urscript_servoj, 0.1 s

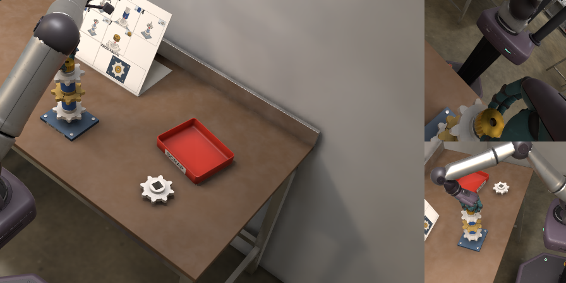R joints 3 49 41 62 -15 113 -156, 506 140 243, 0 1 -100, -98 -18 0, 35, tips 15 21 124, 23 72 125, 7 71 126, -10 43 56, -22 41 51. Torso joints 692. Camera -409 -765 1320, 63 28 -73, 54 -83 15
servoj([0.0573, 0.8551, 0.7186, 1.0756, -0.2701, 1.9746, -2.7199])
rq_move(161)
set_thumb([0.015, 0.021, 0.124])
set_index([0.023, 0.072, 0.125])
set_middle([0.007, 0.071, 0.126])
set_ring([-0.010, 0.043, 0.056])
set_little([-0.022, 0.041, 0.051])
set_torso([0.692])

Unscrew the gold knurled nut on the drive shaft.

servoj([0.0604, 0.8548, 0.7169, 1.0781, -0.2702, 1.9712, -2.7164])
rq_move(195)
set_thumb([0.015, 0.020, 0.124])
set_index([0.023, 0.073, 0.125])
set_middle([0.006, 0.072, 0.126])
set_ring([-0.011, 0.042, 0.057])
set_little([-0.021, 0.041, 0.052])
